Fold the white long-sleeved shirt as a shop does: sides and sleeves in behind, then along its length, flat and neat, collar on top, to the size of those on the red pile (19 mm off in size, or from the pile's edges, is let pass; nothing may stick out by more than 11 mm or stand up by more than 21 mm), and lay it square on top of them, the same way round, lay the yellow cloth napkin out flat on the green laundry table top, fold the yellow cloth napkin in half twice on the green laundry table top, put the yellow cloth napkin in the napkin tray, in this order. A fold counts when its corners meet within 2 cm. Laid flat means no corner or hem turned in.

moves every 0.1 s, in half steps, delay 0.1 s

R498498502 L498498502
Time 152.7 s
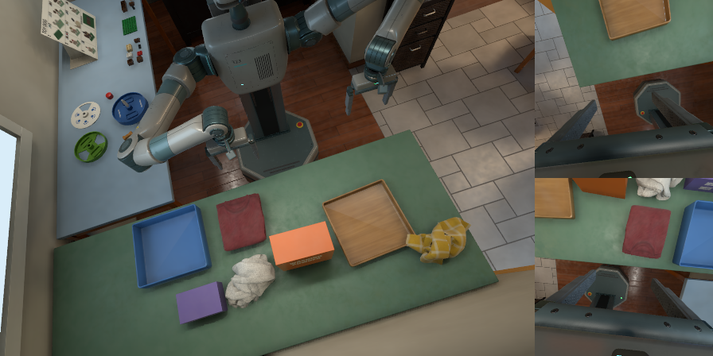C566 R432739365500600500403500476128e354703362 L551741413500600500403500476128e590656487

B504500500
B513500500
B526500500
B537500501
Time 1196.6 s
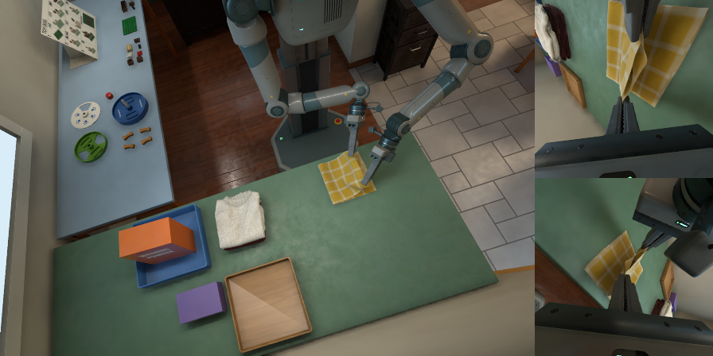C566 R540796390485562423465424445002e466759442 L550796358457569442555571544002e639720449

R510518506502496510500 L510514506500496508500
R516522509501494514500 L514520507502496510500
R518526509501492516500 L518524507502496512500
R520528509501492514500 L516528507502496512500
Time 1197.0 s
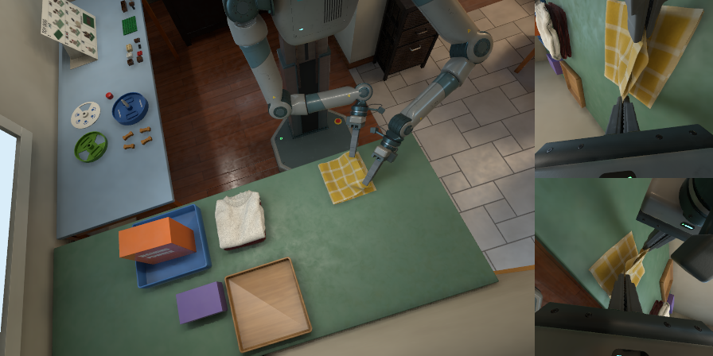C566 R542799391483562423471422444002e468758439 L552799358454567442550574545002e640721451

R520530507503492514500 L514528507502496512500
R518528509504492512500 L512528506500496510500
R514526507502492512500 L512528506500496510500
R510522506502494510500 L508526504500496508500
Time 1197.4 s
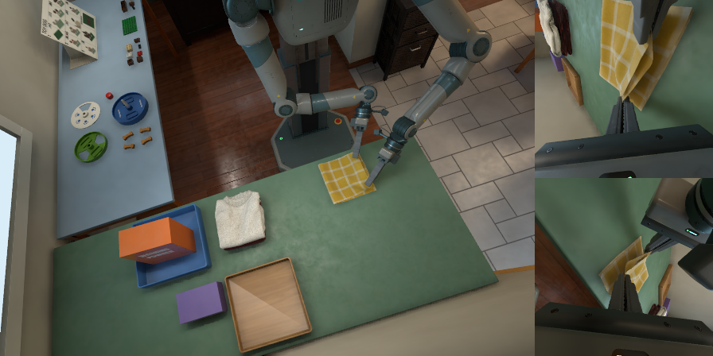C566 R546804392481561423480421442002e474757440 L555804359451564441544577547002e640722453

R506516504 L506518502500496506500
R504508504502498504500e510496494 L502510502
hold
R498500502
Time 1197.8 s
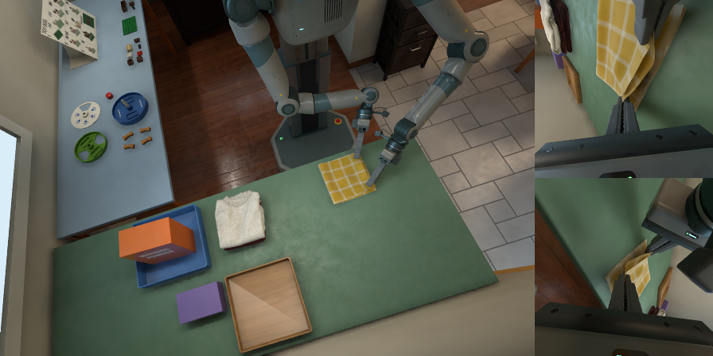C566 R547807392480561423485420441002e476756440 L556808360450563440540578548002e639724455

hold
hold
R498498502500500500515 L498498502500500500515
R498496500498500500508 L496496500500500500508
R498492496 L494492500500500500511
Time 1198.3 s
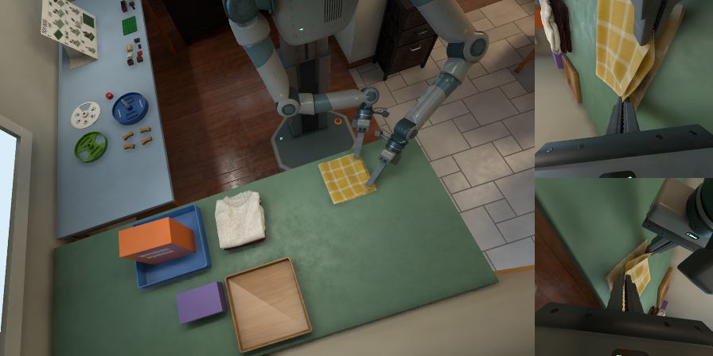C566 R547808392480561423485420441017e476756440 L556808360450562440540578548007e639724455

R496490496500500500508 L492490498
R496488498500498500500 L494490498
R500492506500496500500 L502492502
R503496516500492500500 L510494506
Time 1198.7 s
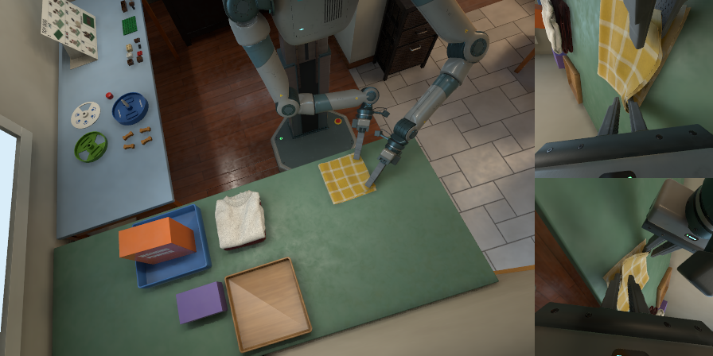C566 R547806392480560423486420441018e476756439 L556807359450562440540578548018e639724455

R507498524500490498500 L516496513
R507498526500488498500 L517496515
R507496526500488500500 L515496517
R507496524500488500500 L515496519
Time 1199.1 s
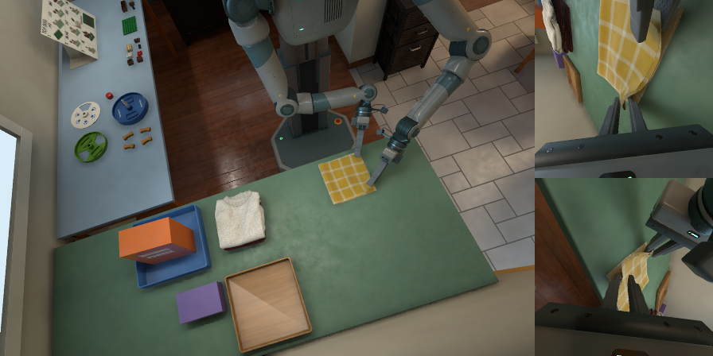C566 R548806395485561422488420441018e474757440 L558806361450562440540578548018e641722456

R507496526500488500500 L513496519
R507498526500490500500 L515494519
R507498526500490500500 L515494519
R509496526498490500500 L515494519
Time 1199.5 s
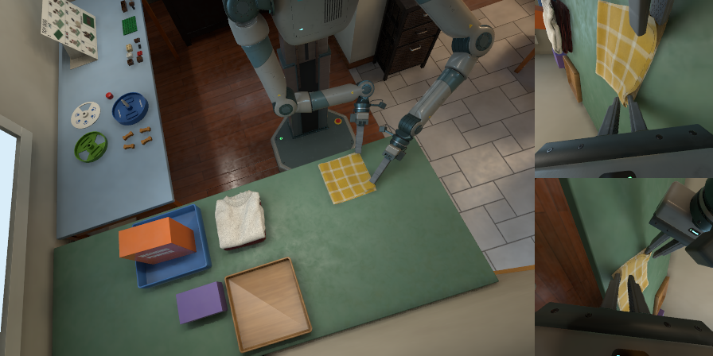C566 R550806399490561421493420440018e473758441 L561806364450563440540578548018e643721459

R509494526498488500500 L513494519
R507492526500488500500 L513492517
R505492524500488500500 L515492517
R505490524500490500500 L515492517
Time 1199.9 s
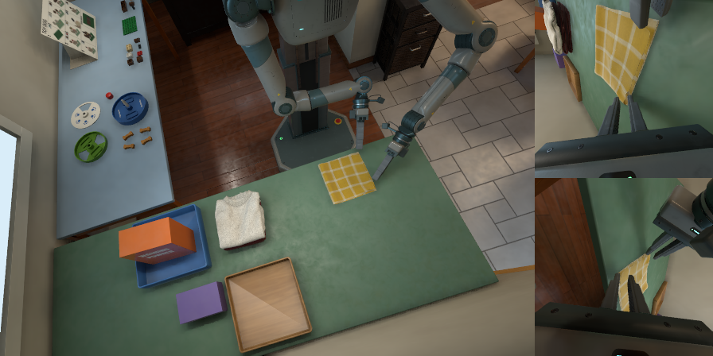C566 R552805404495560420497420440018e471758442 L564805367450562440540578548018e646720462

R503492518500492500500 L510494512
hold
R500498502
hold
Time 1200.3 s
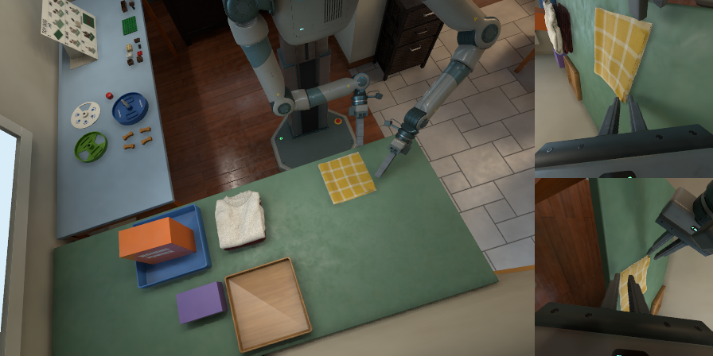C566 R553804407499560420500420440018e470758442 L566804369450562440540578548018e648718464

hold
hold
R494490500502498500503 L498494500504498498500
R486484495504494500496e481500477 L496490500508494494500
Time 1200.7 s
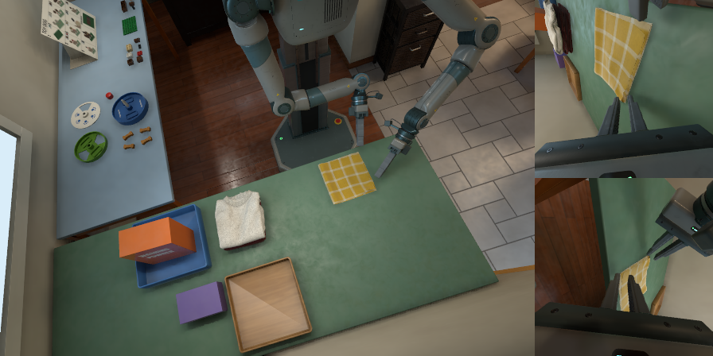C566 R553804407499560420500420440019e470758442 L566804369450563440540578548018e648718464

R476472487510490500500 L494480496514490491500
R467466481514486501495 L492474494521486487500
R463458479518482501500 L492468492527482483500
R459460478518480501500 L492470494529480481500
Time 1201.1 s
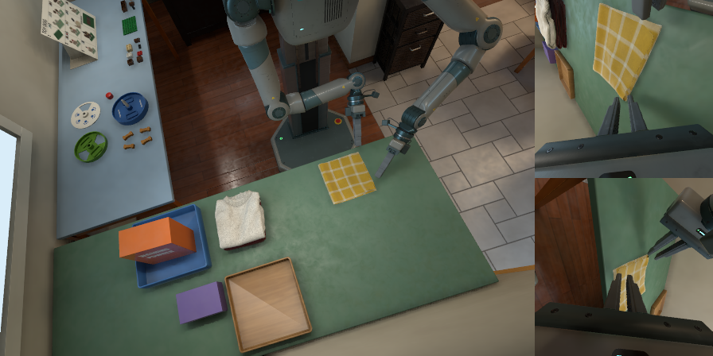C566 R549799404504565424505424435012e465758437 L566801368457571443541571557018e648717461

R459464478518480501500 L492472494529480481500
R459472478518480503497 L492478496529480481500
R459480478518482503500 L494486496529478481500
R459488478516484503500e442482454 L492492496529476485500
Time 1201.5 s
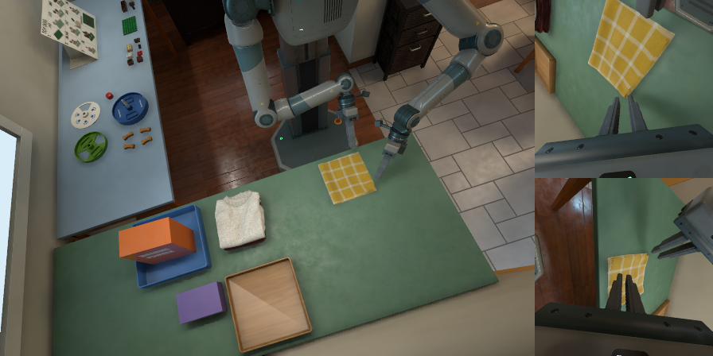C566 R542794400513574434514432428008e453757429 L565797366472584453540555573018e645715452

R457494478516488503500 L492498496526472489500
R457496476514490503500 L492500496524468493500
R459500476516492505500 L490500496522466495500
R459502474514494505503 L488502496522466497500
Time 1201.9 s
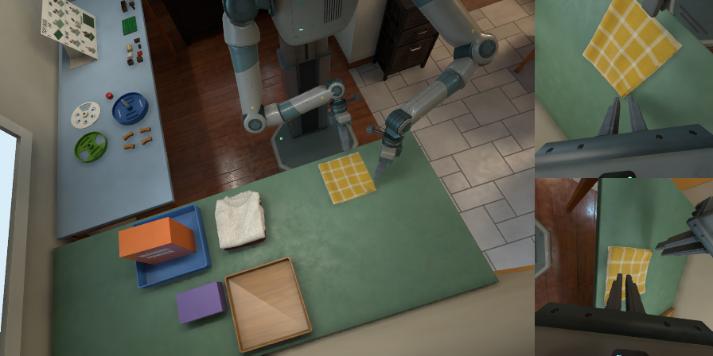C566 R535793396516580442521440423008e443754422 L564797365485592463529540587018e639716443

R459506470514494505503 L490504496522466497500
R457512468514494505496 L490506496522466497500
R459514470516494505500 L490506494520466497500
R459514470516494505495 L488508494520466497500
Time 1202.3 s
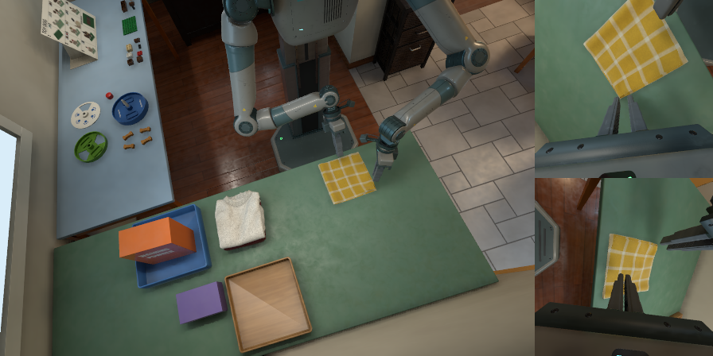C566 R528794391516585450526448419003e435751417 L562798364493596473510527596018e632718436

R461518471516494505500 L488510494522466497500
R461522471514492505500 L490510494522466497500
R463526471514492505500 L490512494520468497500
R465526471514494505500 L490512496520470497500
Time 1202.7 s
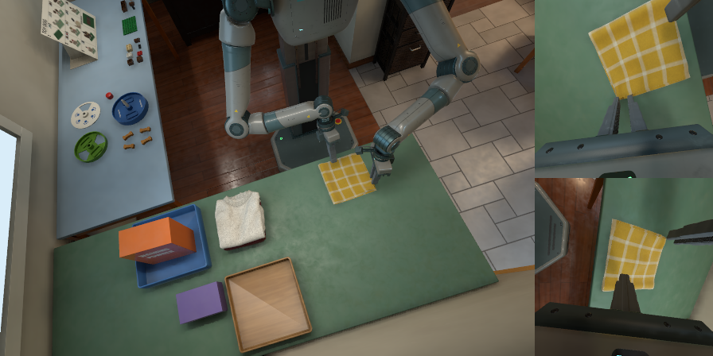C566 R521798386515590459531456416000e428747413 L560800363499599485490515598018e624720430

R473522475510496502500 L492512498516476497500
R481516483508496502500 L496508498510482498500
R490508492
L500500502502496500500
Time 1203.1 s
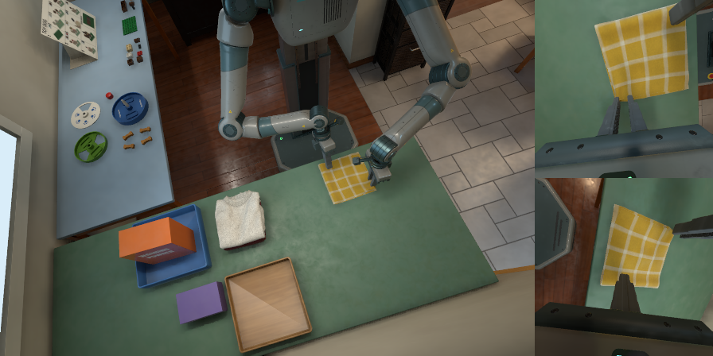C566 R517802381514593465534462414000e423744410 L559802362501600494477506597018e618721426

hold
hold
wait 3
L502500502
R502498502
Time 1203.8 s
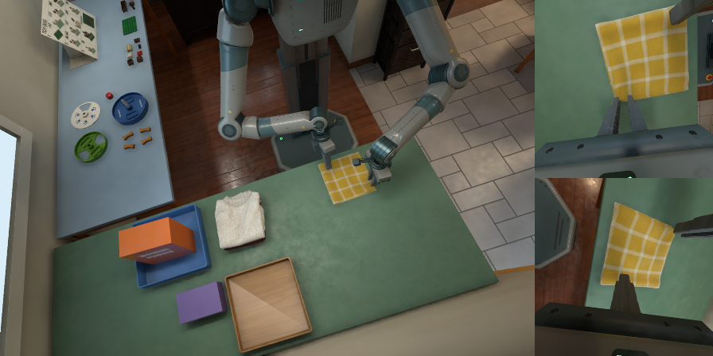C566 R517802381514593465534463414000e422744409 L559802362501600495476505597018e617721425

hold
hold
hold
R510496506 L500498500500498500503
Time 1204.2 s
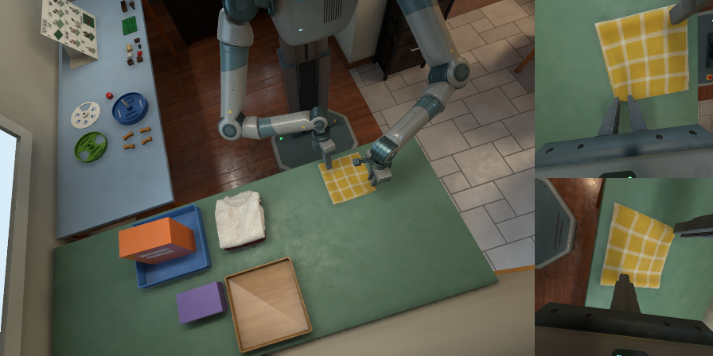C566 R517802381514593465534463414000e423744409 L560802362501600495476505597018e617721425

R522492509498500500500 L500498496500498500494
R548486514 L500498492500498500500
R569484519496502498500 L502500488500496500489
R583486523496502498500 L503504486500494500500
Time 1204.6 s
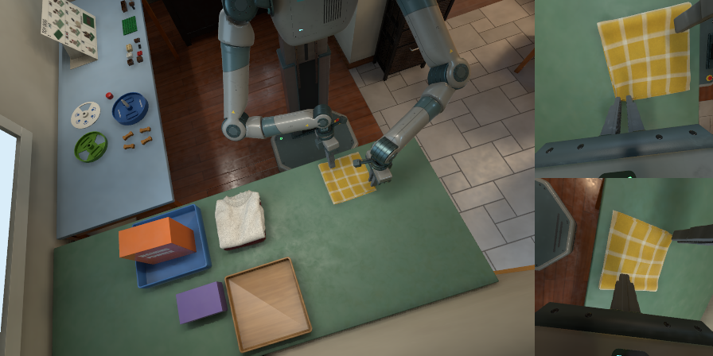C566 R522801382514592465534462414000e426745409 L560802361502600495475505597008e617721425

R585492529496502500500 L504506488502494500500
R583500531494502500500 L502508490
R581510533496504500500e585514515 L500510492500498500492
R579522533496508498500 L500514494
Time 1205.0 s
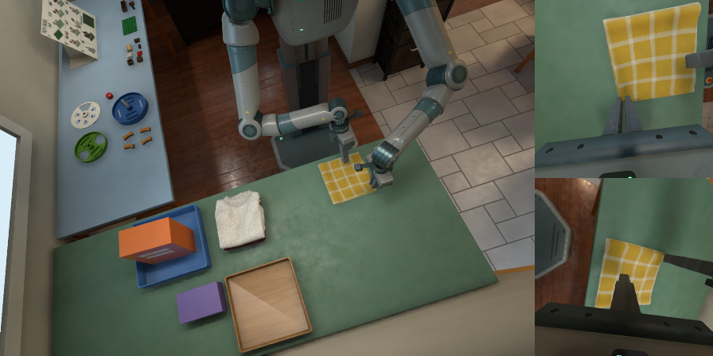C566 R537800387514591462533459415000e441748411 L560804358501600496472504596000e615721424

R575532529496510498500 L500516496
R559532526498508498500 L500514498
R539524519498506498500 L498510500
R520514511
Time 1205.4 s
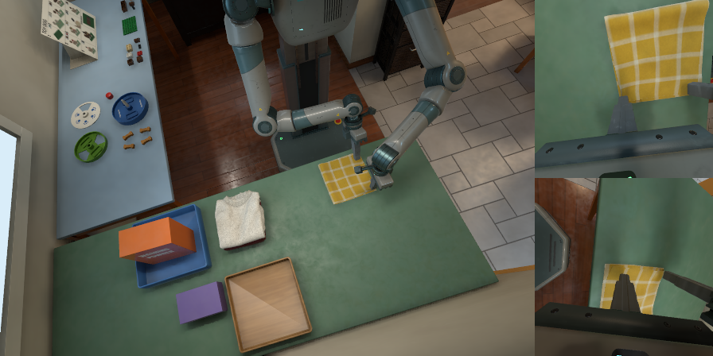C566 R549806391513591460528458414000e455751415 L561807357501600496472504596000e613722424

R506506506
hold
hold
hold
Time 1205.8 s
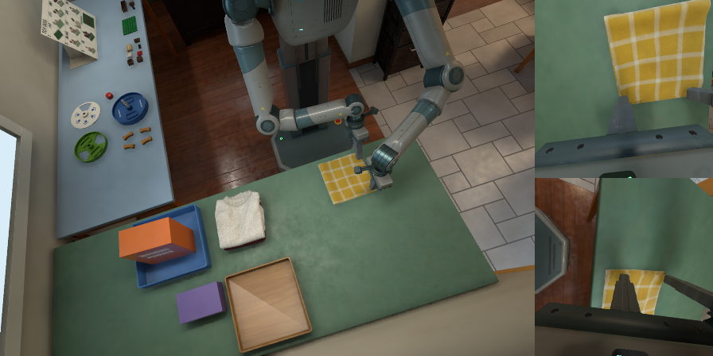C566 R551807392513590459527457414000e457752417 L560807357501600496472504596000e613722424

L500500502
L500506500
L500514500
L500520500
L500520502
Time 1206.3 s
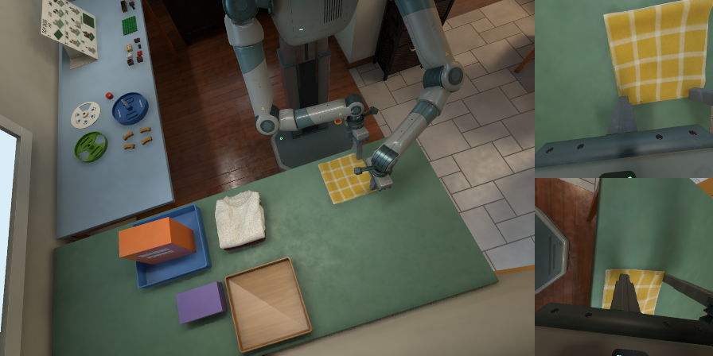C566 R551807392513590459527457414000e457752417 L561809357501600496472504596000e613722424

L498518502
L498516500
L498514500
L500514502
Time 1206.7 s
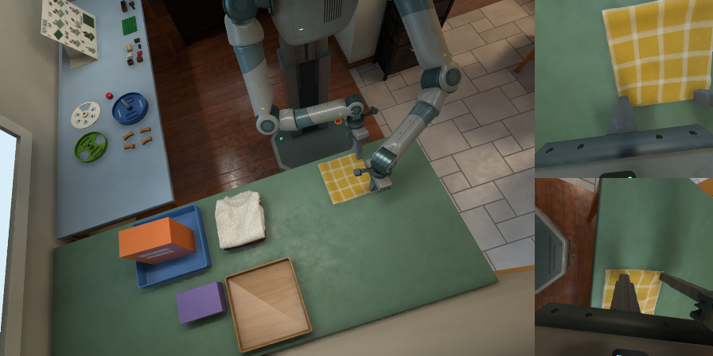C566 R551807392513590459527457414000e457752417 L560812357501600496472504596000e611724424

L500512502
L500508502
L500506502
hold
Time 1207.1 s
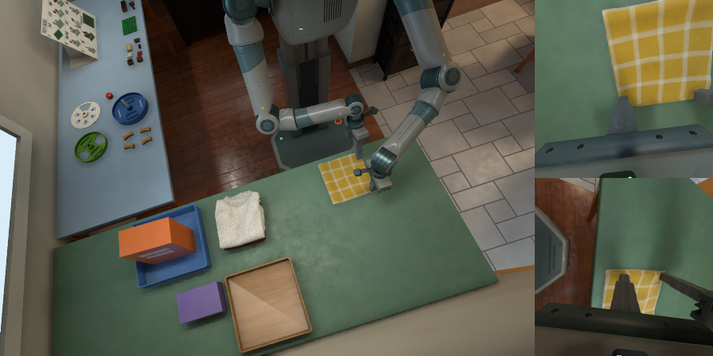C566 R551807392513590459527457414000e457752417 L561812357501600496472504596000e611724424

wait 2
L500504502
hold
R498502502
R498506502
R498510502 L500506502
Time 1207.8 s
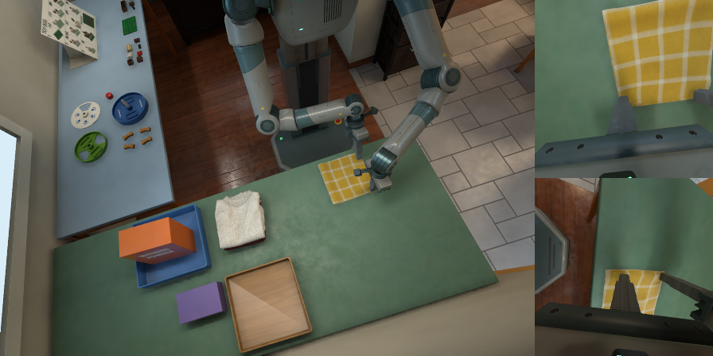C566 R551807392513590459527457414000e457752417 L561812357501600496472504596000e611724424

R500510500
R500510500
R500510500
hold
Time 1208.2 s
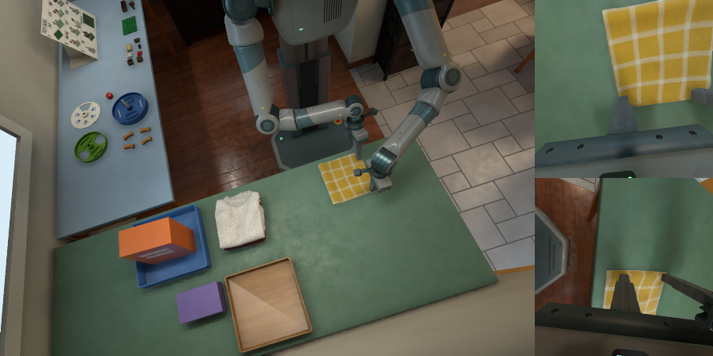C566 R551809392513590459527457414000e457752418 L561812357501600496472504596000e611724424

R498504502
R498502502
R498504504
hold
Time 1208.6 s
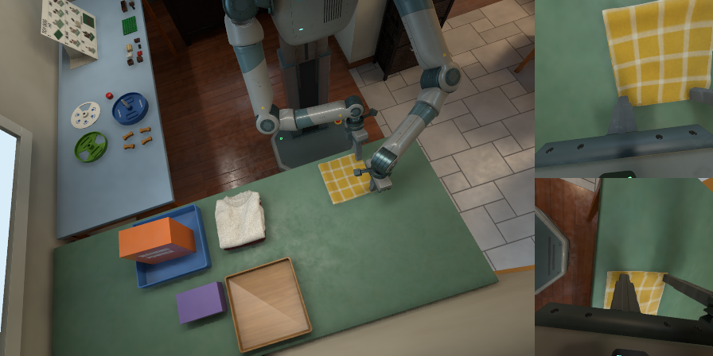C566 R551810393513590459527457414000e457752418 L561812357501600496472504596000e611724424

R498502506
R498502508
R498502508
R498502508
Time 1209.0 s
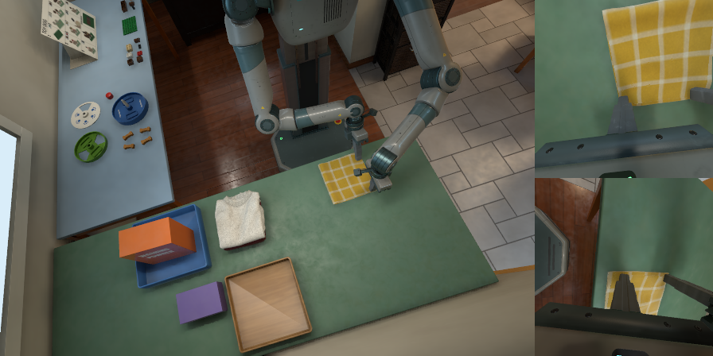C566 R550810393513590459527457414000e457752418 L561812357501600496472504596000e611724424

R498502508
R498500510
R498502510
hold
